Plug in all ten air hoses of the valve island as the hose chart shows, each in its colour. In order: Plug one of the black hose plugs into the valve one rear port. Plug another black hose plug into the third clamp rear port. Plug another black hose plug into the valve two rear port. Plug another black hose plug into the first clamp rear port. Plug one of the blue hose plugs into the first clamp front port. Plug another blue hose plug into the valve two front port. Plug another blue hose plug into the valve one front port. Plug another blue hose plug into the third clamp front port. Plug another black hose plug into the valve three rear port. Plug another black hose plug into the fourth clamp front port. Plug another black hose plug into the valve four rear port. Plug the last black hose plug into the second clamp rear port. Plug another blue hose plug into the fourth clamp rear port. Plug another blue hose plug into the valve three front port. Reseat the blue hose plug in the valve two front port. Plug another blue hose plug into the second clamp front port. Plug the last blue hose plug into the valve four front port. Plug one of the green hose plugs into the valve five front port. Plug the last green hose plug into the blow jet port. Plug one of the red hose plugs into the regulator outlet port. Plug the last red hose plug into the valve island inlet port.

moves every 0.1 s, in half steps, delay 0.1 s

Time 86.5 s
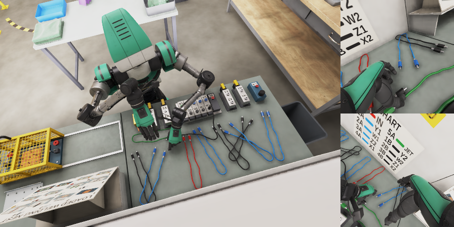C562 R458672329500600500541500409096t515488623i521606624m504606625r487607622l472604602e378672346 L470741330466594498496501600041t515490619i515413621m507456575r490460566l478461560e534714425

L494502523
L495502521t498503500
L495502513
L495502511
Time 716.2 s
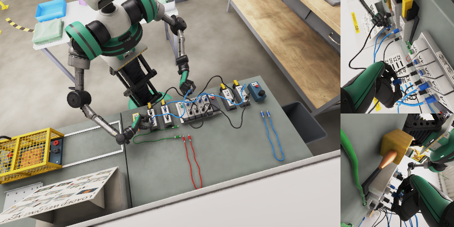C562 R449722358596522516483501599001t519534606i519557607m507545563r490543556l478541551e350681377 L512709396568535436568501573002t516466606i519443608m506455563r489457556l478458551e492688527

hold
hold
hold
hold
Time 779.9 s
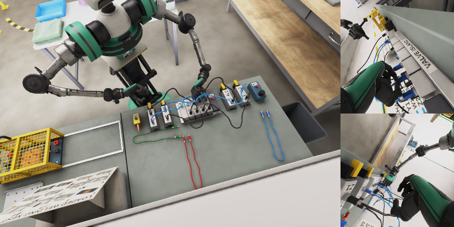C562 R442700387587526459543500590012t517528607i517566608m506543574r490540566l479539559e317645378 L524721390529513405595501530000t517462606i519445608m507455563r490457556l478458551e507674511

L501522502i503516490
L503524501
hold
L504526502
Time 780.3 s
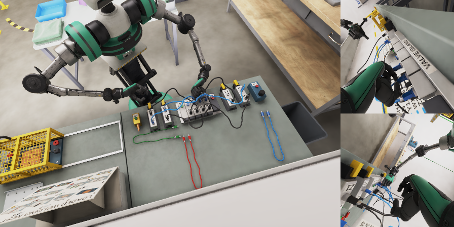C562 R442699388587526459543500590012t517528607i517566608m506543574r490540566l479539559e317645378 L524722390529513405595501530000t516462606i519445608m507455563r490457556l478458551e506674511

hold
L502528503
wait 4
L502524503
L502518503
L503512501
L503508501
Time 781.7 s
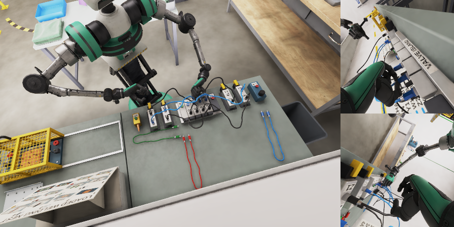C562 R442700387587526459543500590012t517528607i517566608m506543574r490540566l479539559e317645378 L524721391530514406595501530000t518462606i519446608m507455563r490457556l478458551e507673512

L502484499
hold
L500490500
L500494500
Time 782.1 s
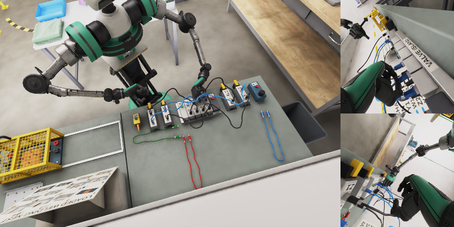C562 R443700387587526459543500590012t517528607i517566608m506543574r490540566l479539559e317645378 L525720391530514406595500530000t519462606i519446607m507455563r490457556l478458551e507673513

hold
hold
hold
hold
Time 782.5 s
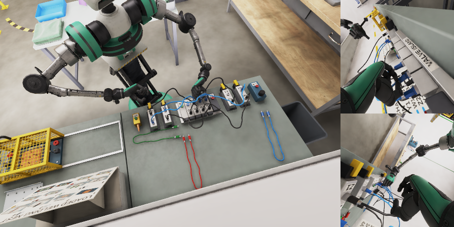C562 R442700387587526459543500590012t517528607i517566608m506543574r490540566l479539559e317645378 L525720391530514406595501530000t519462606i519446607m507455563r490457556l478458551e507673512

hold
L498494501
hold
hold
L500492500
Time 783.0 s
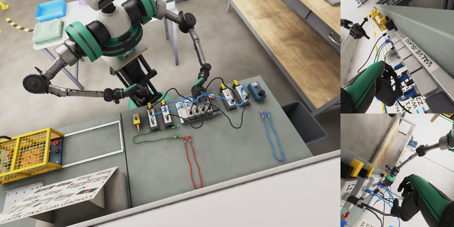C562 R442700387587526459543500590012t517528607i517566608m506543574r490540566l479539559e317645378 L524720391530514406595500530000t519462606i519446607m507455563r490457556l478458551e507673513

hold
hold
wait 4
L498494501
hold
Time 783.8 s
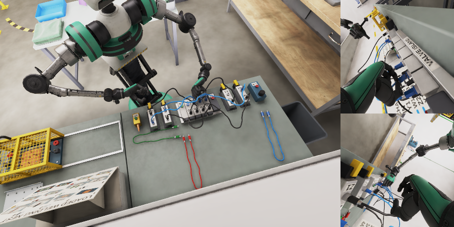C562 R442700387587526459543500590012t517528607i517566608m506543574r490540566l479539559e317645378 L525720391530513406595501530000t519462606i519446607m507455563r490457556l478458551e507673513

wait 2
L498498501
L496502501
L496508501
L497514502
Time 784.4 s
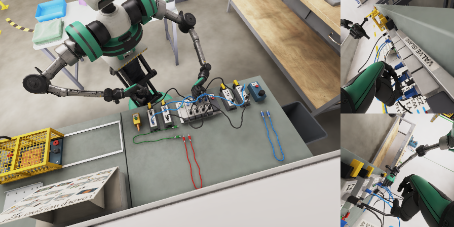C562 R442700387587526459543500590012t517528607i517566608m506543574r490540566l479539559e317645378 L524720390530513405595501530000t519462606i519446607m507455563r490457556l478458551e507673512

L499520503
L499524503t501485491i503514491
L499528503t501483490i503515490
L499530503
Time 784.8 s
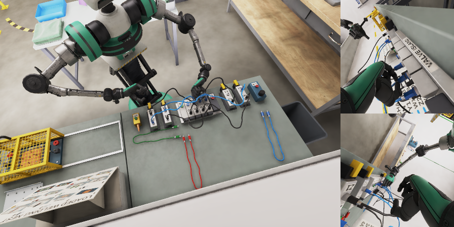C562 R442700388587526459543500590012t517528607i517566608m506543574r490540566l479539559e317645378 L524721390530512405595501530000t517462606i519446608m507455563r490457556l478458551e506674511

L501530504
L501530504t503484490i503515490
L501530504
L501532504t504483489i504516489
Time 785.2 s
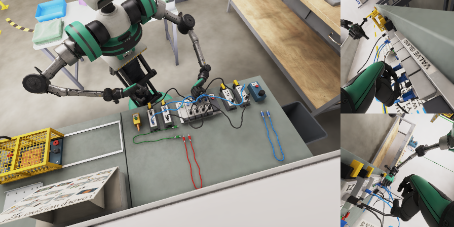C562 R442700388587526459543500590012t517528607i517566608m506543574r490540566l479539559e317645378 L524721390530512405595501530000t516461606i519446608m507455563r490457556l478458551e506675511

L503534505
hold
L502534506
L502536506
hold
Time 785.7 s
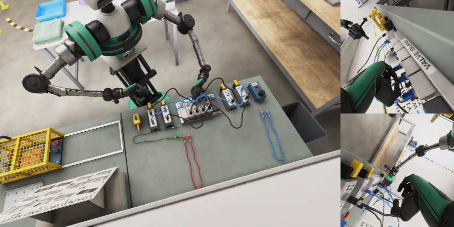C562 R442699388587526459543500590012t517528607i517566608m506543574r490540566l479539559e317645378 L524722390529512405595501530000t516461606i519446608m507455563r490457556l478458551e506675511

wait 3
L502528503t504485491i503514491m500500501r500500501l500500501
L502520506t503492495i502507495m500500502r500500503l500500503
L503512505t502501499i500499499m500501506r500502507l501502506
L502506503t501504500i499495500m500501507r500503508l501502505
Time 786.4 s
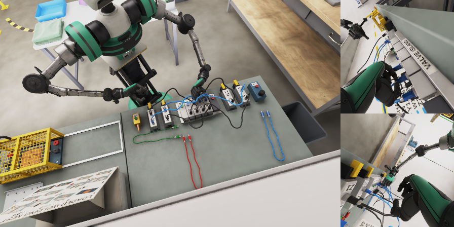C562 R442700387587526459543500590012t517528607i517566608m506543574r490540566l479539559e317645378 L524721390530513405595501530000t517462606i519445608m507455565r490458559l478459553e506674511

L502504503t501504501m500500506r500502506
L501502502t501504501i499496500m500500503r500501503l500500502
Lm500500502r500500502l500500502
Lt501502501i500500499m500500502
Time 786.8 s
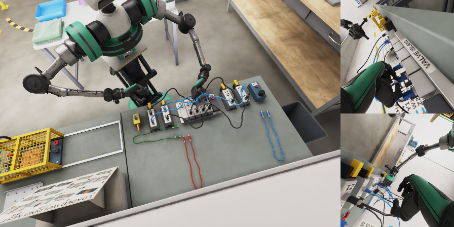C562 R442700387587526459543500590012t517528607i517566608m506543574r490540566l479539559e317645378 L524721391530514406595500530003t517465606i518440608m507456571r490460565l478460558e507674512

Li500501500m500500502
Lm500500502l500500501
Li500500501m500501502l500501501
L501500502t500497499i500502499m500501500r500500499l501501500
Lt500495498i500503498m500500497r500500497l501500497
Lt500496498i501503498m500500497
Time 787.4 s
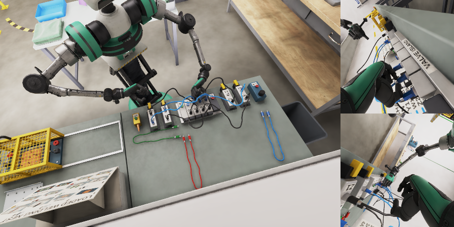C562 R442700387587526459543500590012t517528607i517566608m506543574r490540566l479539559e317645378 L524722391530514406595500530001t518465606i518441608m507457573r490460565l479461559e506674512

Lt500499499i500501499m500500497r500500497
L499500498t500497498i500503499m500500497r500500497l500499498
L501500497t501494497i501505498m500500497l500500498
L501500497i501506498m500500497r500500497l500500498
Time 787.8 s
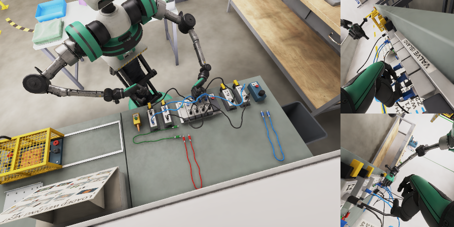C562 R442700387587526459543500590012t517528607i517566608m506543574r490540566l479539559e317645378 L524721391530514406595500530000t518464605i518442607m507456568r490460561l479460555e506674512

L501500497t501493497m500500497r500499497l500499498
Li501505498m500500497l500499498
Lt501492496i502507497m500500497r500499498l500499498
Lt501490495i502508496m500499498r500499498l500499498
